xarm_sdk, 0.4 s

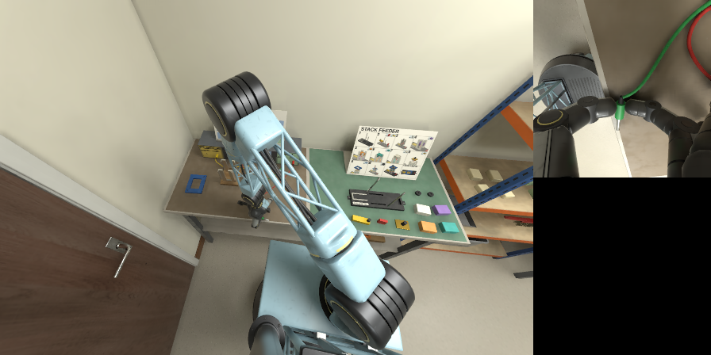R 392 318 3, 2 -8 -100, 99 -16 3, 10, tips 0 -19 157, 30 124 157, 0 14 160, -30 124 157. Camera 9 216 1008, 54 9 -84, 17 -98 0
arm.set_servo_cartesian([392.2, 317.6, 3.4, 178.2, 4.2, 80.9])
arm.set_gripper_position(55)
arm.move_thumb(0.0, -19.3, 157.2)
arm.move_index(30.3, 124.1, 157.1)
arm.move_middle(0.0, 13.7, 160.0)
arm.move_ring(-30.3, 124.4, 157.0)

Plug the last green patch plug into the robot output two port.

arm.set_servo_cartesian([391.5, 317.2, 14.3, 178.1, 4.2, 81.0])
arm.set_gripper_position(0)
arm.move_thumb(0.0, -1.7, 147.1)
arm.move_index(30.3, 112.8, 166.1)
arm.move_middle(0.0, -15.3, 140.6)
arm.move_ring(-30.3, 112.4, 166.7)
